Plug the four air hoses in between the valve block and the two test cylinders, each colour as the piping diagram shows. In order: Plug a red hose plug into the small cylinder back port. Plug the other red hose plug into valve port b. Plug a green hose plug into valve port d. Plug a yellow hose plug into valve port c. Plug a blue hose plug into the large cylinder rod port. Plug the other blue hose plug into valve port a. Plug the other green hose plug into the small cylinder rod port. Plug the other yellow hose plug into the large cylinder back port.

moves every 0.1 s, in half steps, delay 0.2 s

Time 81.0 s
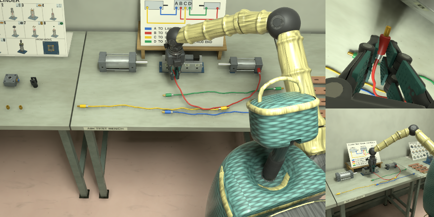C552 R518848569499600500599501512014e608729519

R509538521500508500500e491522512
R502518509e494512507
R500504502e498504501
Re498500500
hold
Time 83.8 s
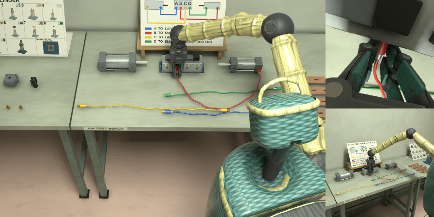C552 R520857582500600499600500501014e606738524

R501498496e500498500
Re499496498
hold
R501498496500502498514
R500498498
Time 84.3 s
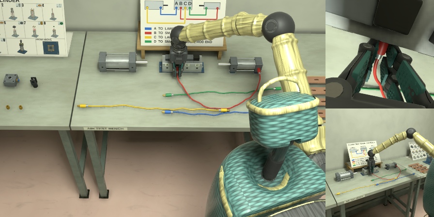C552 R520857582499600500600501501014e606738524

R500498500500500500516
hold
R500498498
R499480489500498500500
R499462481500492500500
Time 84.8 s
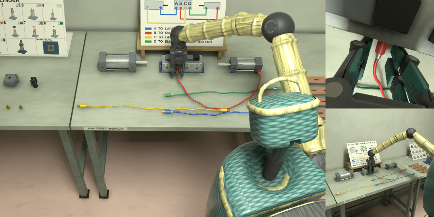C552 R520857581500600500600500501032e606738523

R497452472500470500500e525478492
R496456466500446500500e533486498
R495470464500434500500e531492502
R489484460500432500500e523500506
R488496458499434498500e516508508
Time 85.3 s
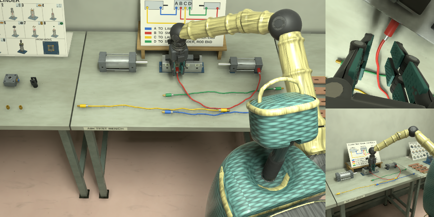C552 R519846574499600500594500535032e612733522

R487500460498432500500
R487500462500432500500
R489500460500434500500e515510508
R488500458500432500500e516514510
R488502458498432500500e514516512
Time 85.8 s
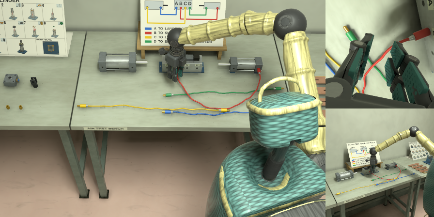C552 R516846563500600501554499584032e616735524

R487510460498434500500e509520513
R487520460500436500500e505522514
R492530473500452500500
R497534487500470500500
R499522498
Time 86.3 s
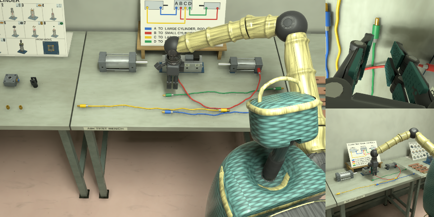C552 R513850553500600500499500600032e618740527

hold
hold
hold
R501520496498496500500
R501540494498494500500
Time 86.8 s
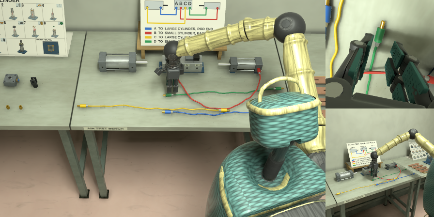C552 R513853553500600501494499600032e617741527

R499548496500496500500
R499542498e494524509
R501532496
R502522499500500500468
R500508500
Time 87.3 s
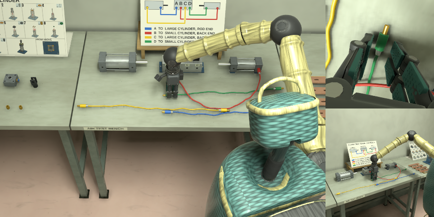C552 R513863552500600500490500600032e615747530

hold
hold
R500496500
R500478500
R502458500500504500500
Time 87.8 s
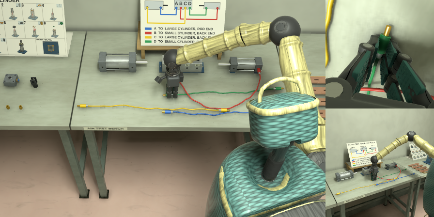C552 R513864552500600500490500600015e615747530

R506436501500526500500
R511428505500550500500e518450478
R524434512500562500500e524450477
R536454519500566500500e526456480
R547476526500568500500e525464482
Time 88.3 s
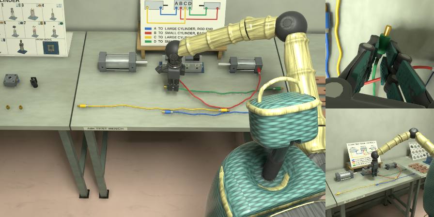C552 R516849553500600500522500598015e619736525

R553492528498566500500e522472485
R553498528498566500500e522474485
R553498528500566498500e518474486
R553498528500566498500e518476486
R555500528500566498500e517476484
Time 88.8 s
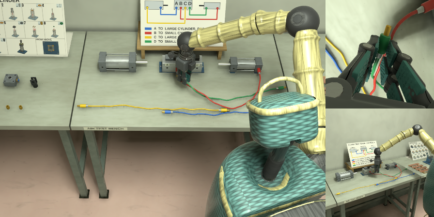C552 R529846561500600500575500566015e626728521

R556502531500566500500e517478484
R558506533500564500500e516482487
R548526539500556498500e502498500
R533546541500546498500
R516550535500526498500
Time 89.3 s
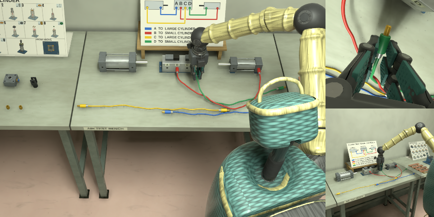C552 R544848569500600500599500512015e630724518

R506536524
R502516509
hold
hold
hold
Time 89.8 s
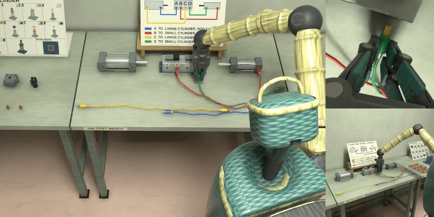C552 R546857575501600500600499501015e627728521

R494498507
R489498512
R491498512
R496498509
R499498510
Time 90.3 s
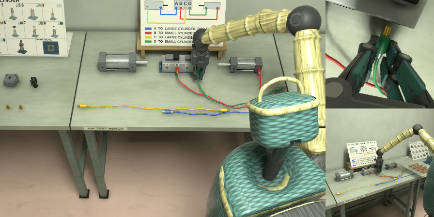C552 R545856577501600500600499501015e625729521

R499498512
R499500514
R499500520501500502500
R499500527
R500502533504500501500
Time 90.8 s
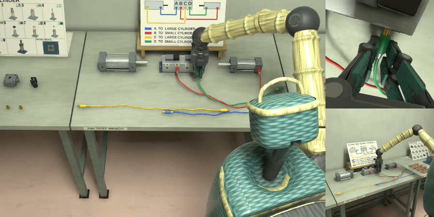C552 R545856578501600498600500501015e625731522

R499500537e500510506
R500498533
R500494516
R501494494
R501494490
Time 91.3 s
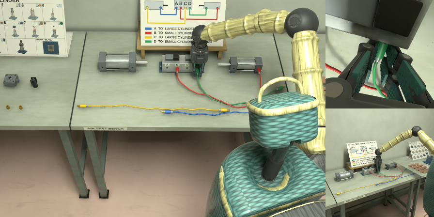C552 R545857582500600498600500501015e626733524

hold
hold
hold
R502494492
R504494483
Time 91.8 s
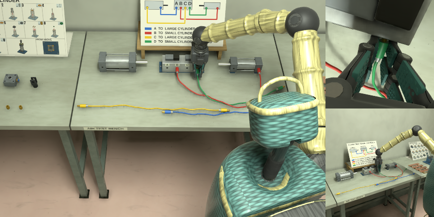C552 R545857581500600499600500501015e626732523

R507496479
R508500484
R504502491
hold
hold
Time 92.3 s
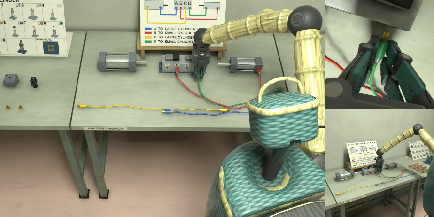C552 R546856577500600500600500501015e627729521

R500498500
hold
hold
R500500500
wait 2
R500500502498500500500
R497498505494500500500
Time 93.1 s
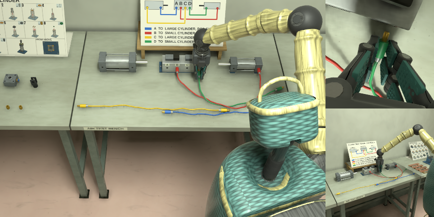C552 R546856577500600500600500501015e627729521

R494498507489500501500
R492500508487500501500
R494502509490500499500
R496500509
R498498510
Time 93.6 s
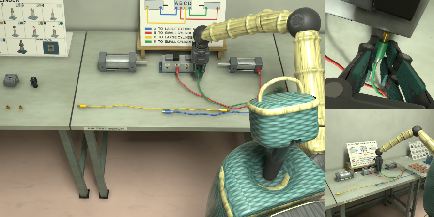C552 R545856579500600491600500501015e627734525

R499498510
R499500512
R499500512
R500500515
R500500515
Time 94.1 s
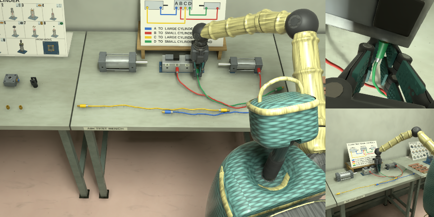C552 R545856582500600491600500501015e627736525

R501500511e503508505
hold
hold
R501500502
R500500498500500500510
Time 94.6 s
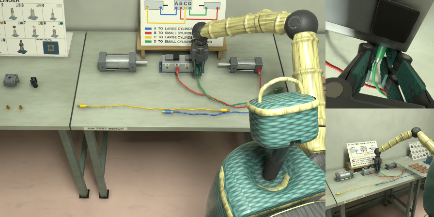C552 R545856583500600491600500501015e627737526

hold
hold
R500500498
R500500498502500499500
R500500494506500500500
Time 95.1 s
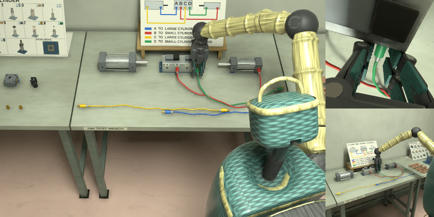C552 R545856582500600490600500501025e627737526

R499498489510500501500
R499498487512500501500
R499500487510500501500
R500500494506500500500
hold
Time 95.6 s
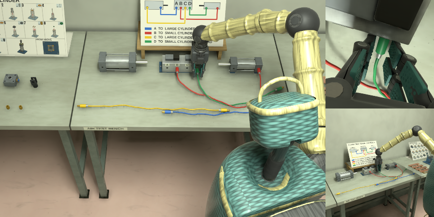C552 R545857580500600499600500501025e626732523

hold
R500500498500500500475
hold
R500500500
hold
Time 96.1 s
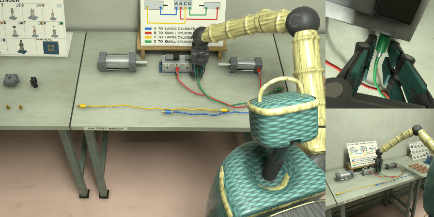C552 R545856580500600500600500501015e626731522

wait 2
R501500504
R500500508
R500500515
R499500520
R500500525
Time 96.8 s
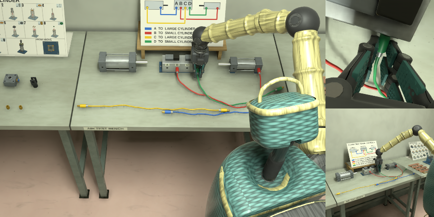C552 R545856580500600499600500501015e626732523

R500502523
R500500508
R500502498
hold
R500500498
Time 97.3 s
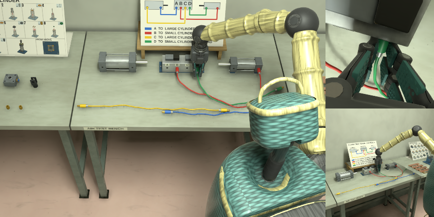C552 R545856581500600499600500501015e625732523

R500500498
hold
R500500498500500500513
hold
R500500500
hold
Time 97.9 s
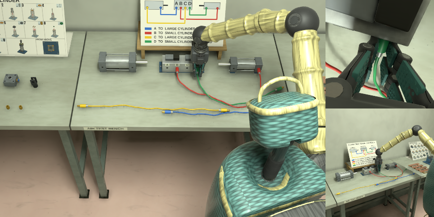C552 R545857581500600500600500501026e625731523

R500500500500500500504
hold
R500496498
R501480490e510490494
R501464480500504500500e514476485
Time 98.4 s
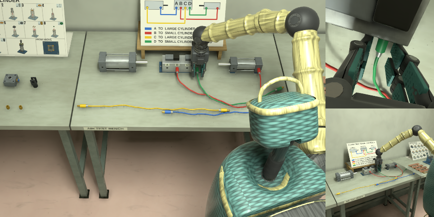C552 R545856581500600500600500501032e625731523

R510452459500516500500e516454471
R519452441500530500500e517436457
R528468429500546500500e510434451
R535488426498558500500e501436449
R536498431498564500500e490440448
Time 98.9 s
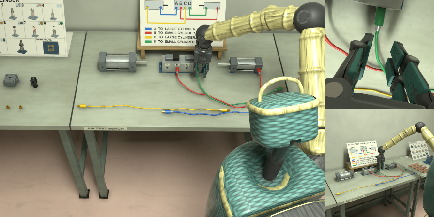C552 R549846569499600501598501480032e629718514

R535498435499564498500e485444447
R533498436499564498500e480448448
R532498438500564500500
R532500438500564500500
R533500436498564500500
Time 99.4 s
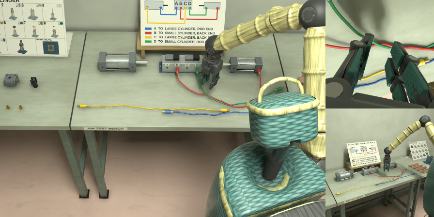C552 R558846551500600501569501428032e625703499

R533498434498564500500e473458442
R534500432498562500500e473462444
R533510434498556500500e467470450
R532522440500548498500e464480462
R520530462500532498500e470496486
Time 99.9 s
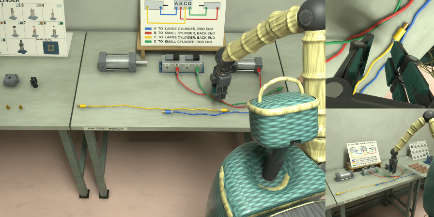C552 R567847533499600500517500402032e616692483

R508530484498514500500e478508507
R503520497e489510510
R500508500e497504505
hold
hold
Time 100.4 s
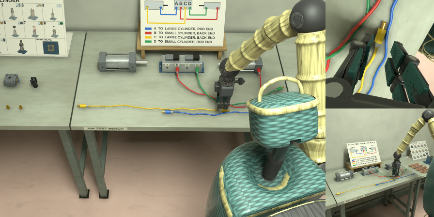C552 R570853528500600500502500400032e611692482

R479504503500500500495
R459512508
R457528508500502500500
R470542505
R493548502500502500500
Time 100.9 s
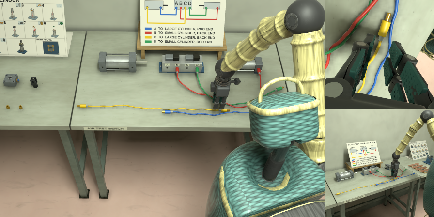C552 R564856529500600500501500400027e605695485

R514544501
R527526501e510512519
R533508498e524500510
R533506498
R523504500502500500473
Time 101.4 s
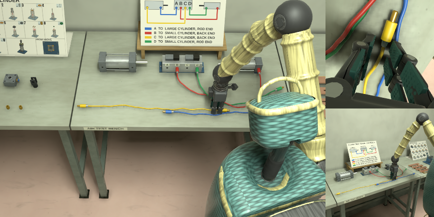C552 R567864530500600500500500400027e603699490

R510504501
R504504501
hold
hold
hold
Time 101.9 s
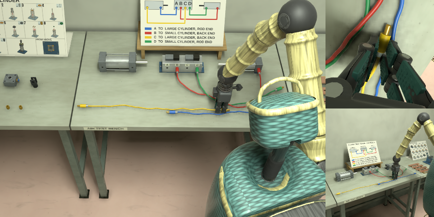C552 R570864530500600500500500400015e605699490

R494484500
R485462502500496500500
R474436506500478500500
R462422513500458500500e550474482
R455432532500444500500e556492506
R451456547498436500500e547516533
